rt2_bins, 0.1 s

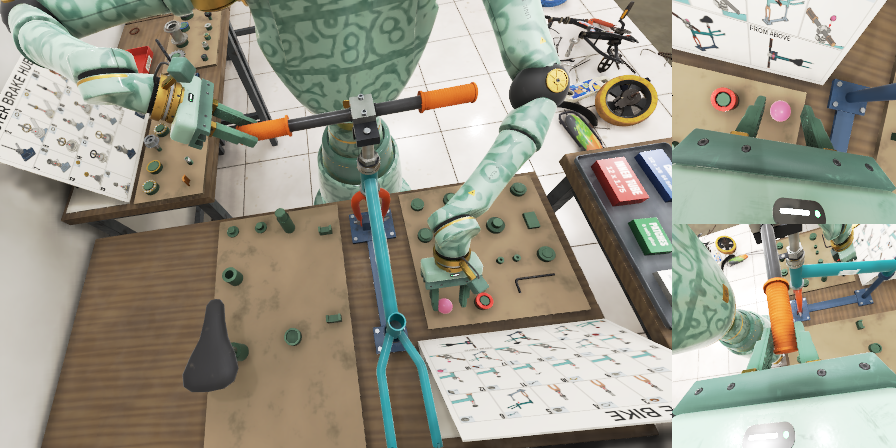R 339 -206 380, -2 70 -71, 100 3 0, 29. L 627 138 70, 50 1 -86, 1 -100 0, 50. Base. Camera 746 -36 787, -44 -7 -90, 10 99 -13

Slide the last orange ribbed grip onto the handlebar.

0 127 135 128 128 128 128 255 128 128 128 128 128 128 139 128 128 128
